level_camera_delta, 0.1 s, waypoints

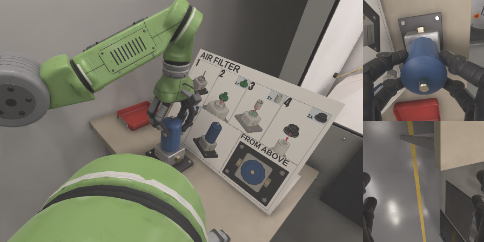R 48 340 90, 27 94 21, 73 -34 59, 126, tips 18 -74 147, 18 74 147, -18 74 147, -18 -74 147. L 1 331 438, -1 100 0, -84 -1 -54, 36, tips 19 26 146, 18 -26 146, -18 -25 145, -18 27 146. Base. Camera 1338, 5 58 81, 100 -8 0

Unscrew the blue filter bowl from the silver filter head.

R500500500t500500500i500500500m500500500r500500500 L500497500500435500485t499479492i500531487m500529488r500468487 B500500500
